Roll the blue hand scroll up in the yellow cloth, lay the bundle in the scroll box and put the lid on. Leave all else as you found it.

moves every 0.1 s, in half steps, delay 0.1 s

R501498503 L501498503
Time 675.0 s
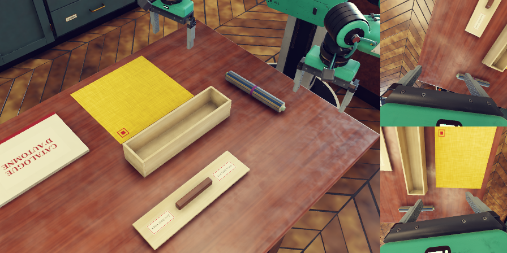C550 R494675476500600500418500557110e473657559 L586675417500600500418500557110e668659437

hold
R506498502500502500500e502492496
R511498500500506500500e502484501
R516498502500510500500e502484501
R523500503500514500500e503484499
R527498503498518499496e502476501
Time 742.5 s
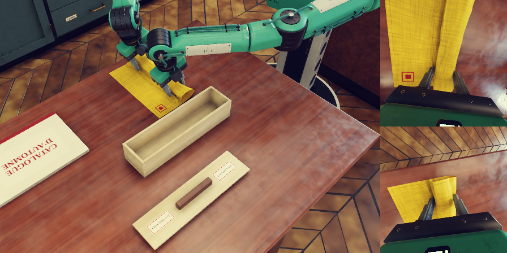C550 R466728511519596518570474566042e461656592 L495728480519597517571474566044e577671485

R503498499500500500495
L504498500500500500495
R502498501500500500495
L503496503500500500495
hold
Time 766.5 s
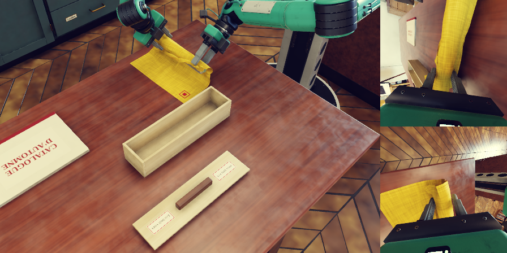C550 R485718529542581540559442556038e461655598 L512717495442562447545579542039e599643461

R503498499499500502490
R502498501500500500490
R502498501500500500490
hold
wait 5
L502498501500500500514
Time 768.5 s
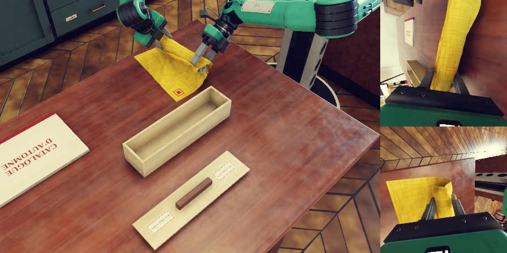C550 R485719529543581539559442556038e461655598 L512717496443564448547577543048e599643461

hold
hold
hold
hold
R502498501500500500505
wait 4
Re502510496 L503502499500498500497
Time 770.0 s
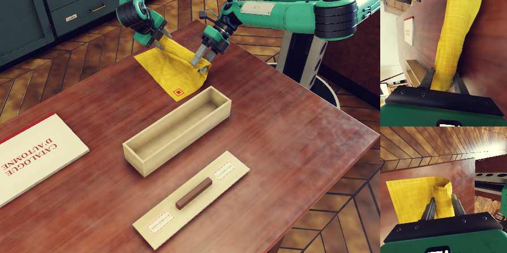C550 R485719529543581539559441556038e461656599 L512719496443563447546577544043e599645461

L502498501500500500497
hold
hold
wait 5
L502498501501500498500
L502498501503500497500
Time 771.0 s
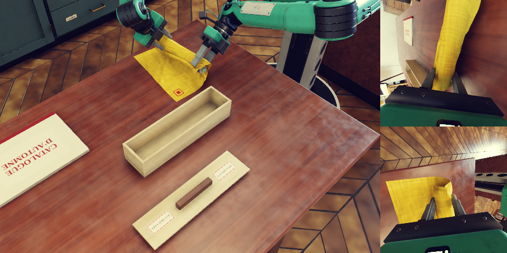C550 R485719529543581539559441556038e461656599 L512719496444564448547577544041e599645461

L502498501508500492500
L502498501512500487500
L504498502515500485500
L504500502518500483497
L504500502518500483496
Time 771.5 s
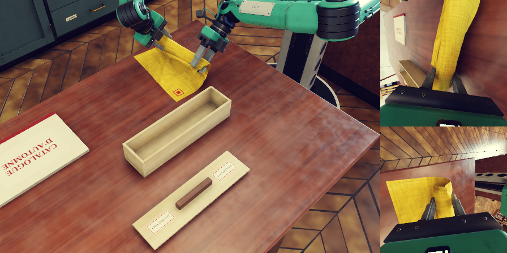C550 R485719529543581539558441556038e461657599 L512719496452575454555566551040e601645460

L504500502518500482509
L502498501518500482500e501502498
L504500502518500482500
L504498502518500482500
L504500502518500482500
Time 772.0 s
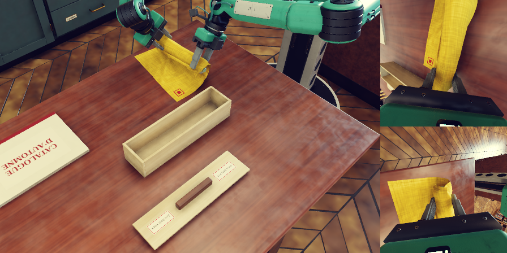C550 R485719529544581540558441556038e461656598 L513719496466589469565546561040e602646458

L504500502517500479509
L504498502517500479500
L504498502518498482500
L504498502518498483500
L504500502515500485500
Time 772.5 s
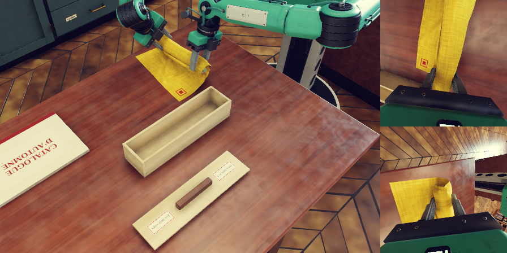C550 R485719529543581539559441556038e461656599 L513720497484598485571522567040e601650459

L502500501512500487500
L502498501508500490500
L504498502505500493500
hold
hold
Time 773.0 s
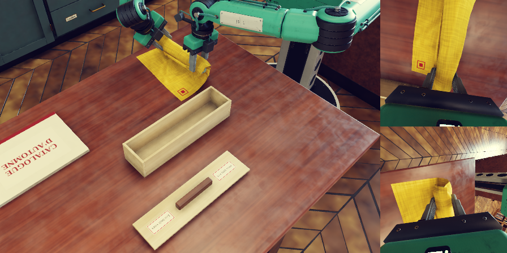C550 R485719529543581539559441556038e461656599 L513720497494600494573509568040e600652459

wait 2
R506498502501500503500 L502498501503500499500
R507500505 L506500502
R507500505 L508500506504500495500
R510502508 L510502506508500492500
R511504511 L511504509510500491497e494508504
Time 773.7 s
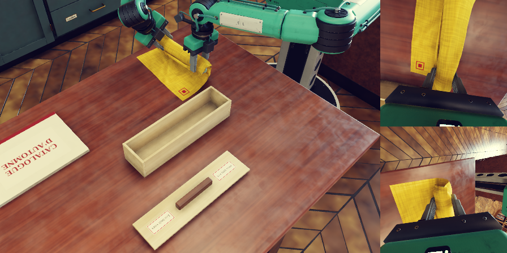C550 R486719529542581540559442556038e461656599 L514720498497600497573505568039e599654459

R513504512 L513504510511500489496
R513504512 L514504512509500489509
R513504510 L514506512512498487500
R513504510 L515506511514498486500
R511504509 L513506510514500486500
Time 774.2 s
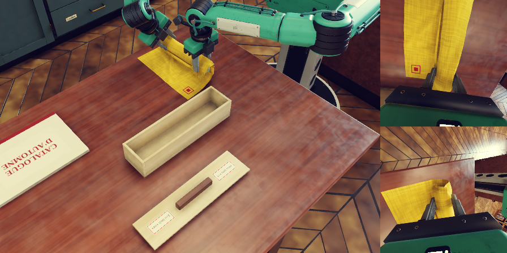C550 R489722532542581540559442555038e460658602 L517722501507599507573490568040e598657460

R511506509 L513508510512500486509
R510506508 L511506509512500486500
R508504506 L510504506512500487500
R507504505 L508506506512500487500
R507506505 L507506505512500486500
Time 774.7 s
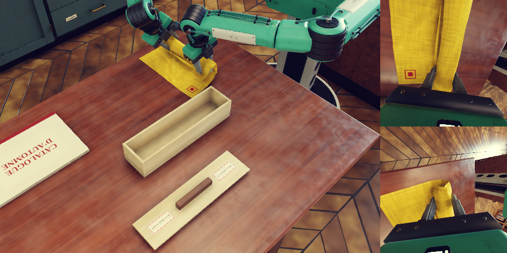C550 R491724534542581540559442555038e460658603 L520725503521596520570471565041e596662462

R505506504 L506504502512500486500
R504504502 L504506502511500489500
R502504501 L504506502510500491500e488510513
R502504501e500502494 L504506502e490506509
R502504501 L503506499501500498500
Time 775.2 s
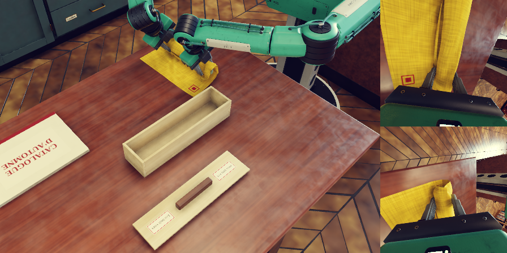C550 R491726535542581540559442555038e460658603 L520727503530591529567458562040e593666464

R504504502 L503504499
L503500499
R504500502
R502500501 L502500501
hold
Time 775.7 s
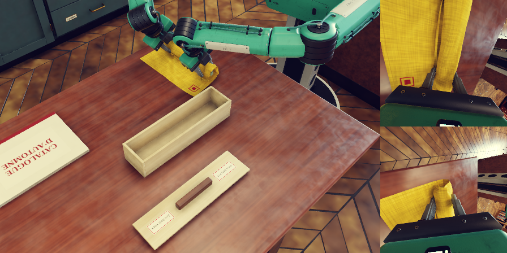C550 R492727535542581540560442555038e460659603 L520728503531591529567458562040e593667464

hold
hold
R501494498500498500514 L502498501500498500506
R499490497500498500521
R497492497 L503498499500500500500
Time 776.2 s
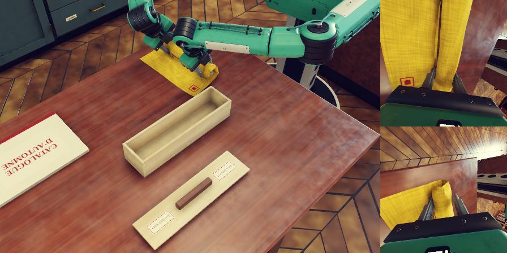C550 R491726534542581540559442556059e460659603 L520728503531591529566458562040e593667464

R497496497500500500515
R496490494497500503500 L502498501
R495494496492500508500
R499492497488502514500
R504494500484502517500
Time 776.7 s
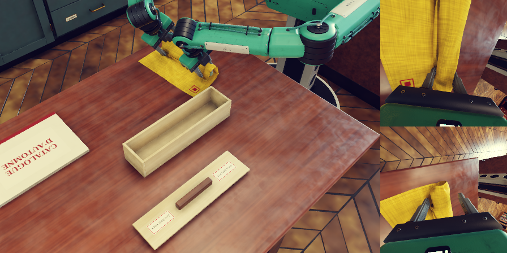C550 R490724533537586536563448559074e460658605 L520728503531591529566458562040e593667465

R506498502481500520500
R503500503477498523500
R504498502477500525500
R504498502477500525500
R504500502477500523500
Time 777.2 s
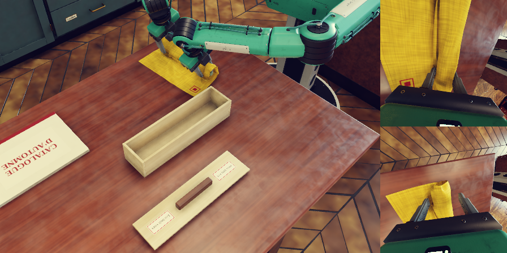C550 R490724534515598514571479567074e460656614 L520728503531591529566458562040e593667464

R504500502477500523500
R504498502479500524500e502494527
R504498502479500526500e503494525
R504500502477500525500
R504500502477500523500
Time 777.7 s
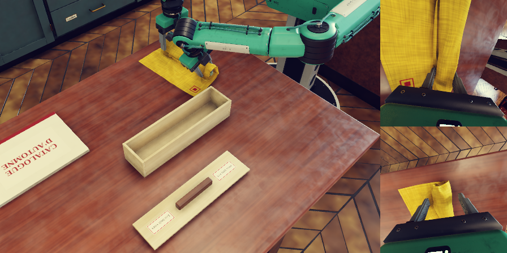C550 R491725534494600495572508569074e461656622 L520728503531591529566458562040e593667465

R503498503477500523500
R504500502477500523500
R504500502477500523500
R504498502477500523500
R504498502479500524500
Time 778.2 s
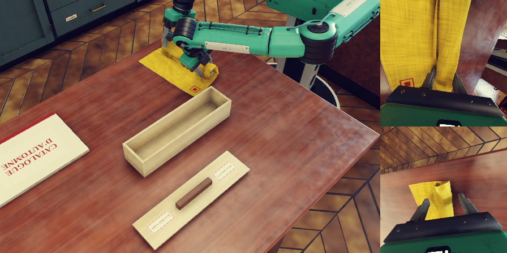C550 R491725534472592474567538563074e462659629 L520728503531591529566458562040e593667465

R504500502483500521500
R504498502488500514500
R504498502490500509500
hold
hold
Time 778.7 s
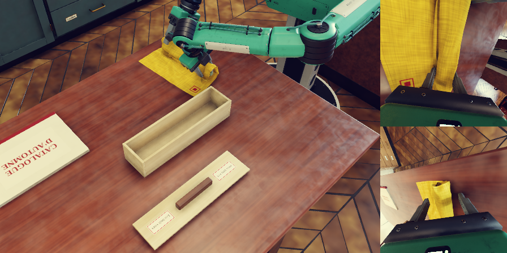C550 R491725535462585464562553558074e463661631 L520728503531591529566458562040e593667465

hold
R501502498500500500497
R499504497
R497506497500500500497e500496494
R497506497499500502497
R497508497499500502497
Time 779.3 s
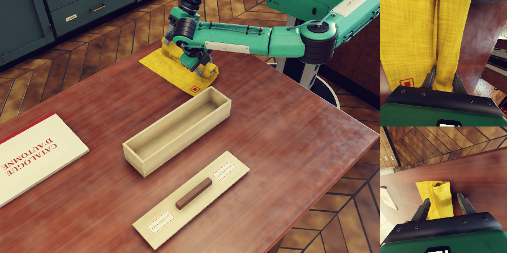C550 R491726534462585464562552558068e463660630 L520728503531591529566458562040e593667465

R495508496499500502497
R495510496499500502497
R494510493499500502497
R494508493498500504497
R494508493497500503497
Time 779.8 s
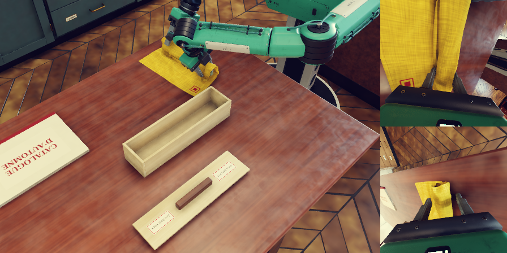C550 R491727534463586465562551559061e462660629 L520728503531591529566458562040e593667465

R495508496497500503497
R495506496497502503497
R496506494497502503497
R496506494497500503497
R497504497497500503497
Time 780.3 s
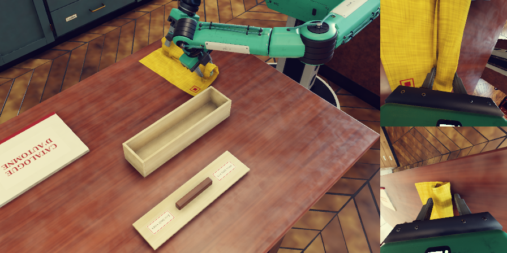C550 R491727534463586465562551559054e462660630 L520728503531591529566458562040e593667465

hold
R499502497498500504497
hold
R501502498497500501497
hold
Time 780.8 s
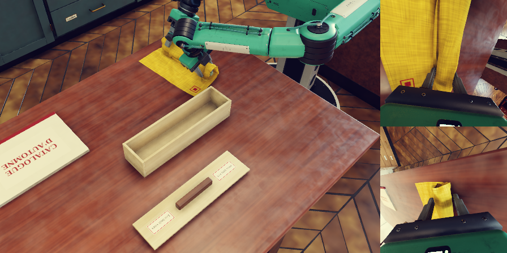C550 R490727534462585464562552559046e462661630 L520728503531591529566458562040e593667465

R501500498499500502497
hold
R501498498499500502497
hold
R504498502500500500497
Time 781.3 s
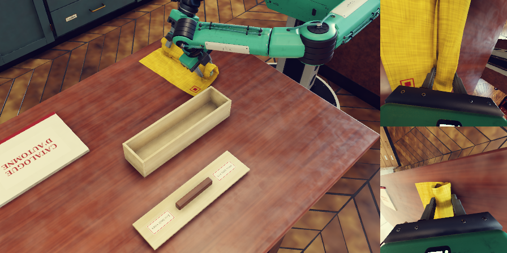C550 R490728533461585464561553559040e462661629 L520728503531591529566458562040e593667464

R504498502
R502498501500500500497
L502498501500500500515
L502496501500500500508
R503498499500500500497 L501494498499502502518
